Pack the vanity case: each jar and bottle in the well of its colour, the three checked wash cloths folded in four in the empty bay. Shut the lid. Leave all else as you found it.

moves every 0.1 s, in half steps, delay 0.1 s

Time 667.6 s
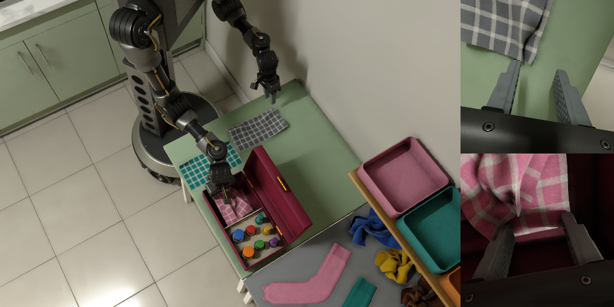C567 R509937391502600498414501449052e465867452 L563927495516595474451531581036e514871575

R500506500
hold
hold
R500504500
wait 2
R500504500499500502492
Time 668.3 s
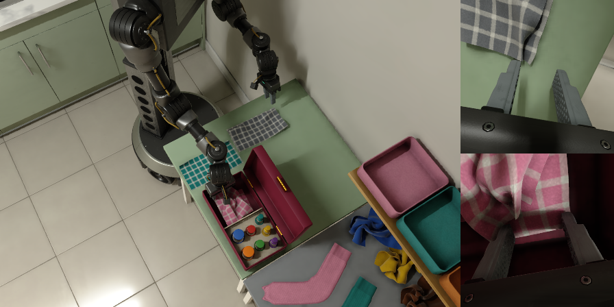C567 R509938391502600498414501449052e465867452 L563927495516595474451531581036e514871575

hold
hold
hold
R497504501502500501494
hold
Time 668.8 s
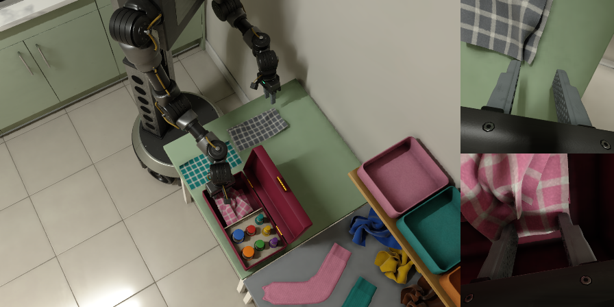C567 R509938391502600497414500449040e465867452 L563927496516595474451531581036e514871575

hold
hold
R498504499500500500494
hold
hold
hold
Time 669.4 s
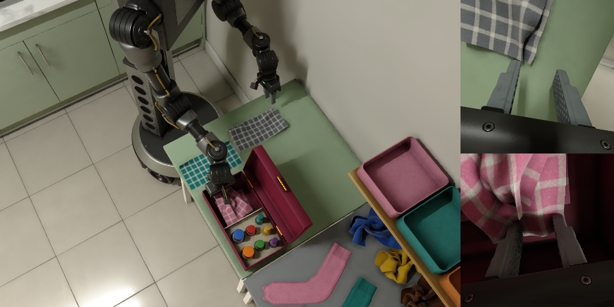C567 R509938391502600498414501449034e466867452 L563927496516595474451531581036e514871575

R498504499499500502494
hold
hold
hold
R498504499502500501494
hold
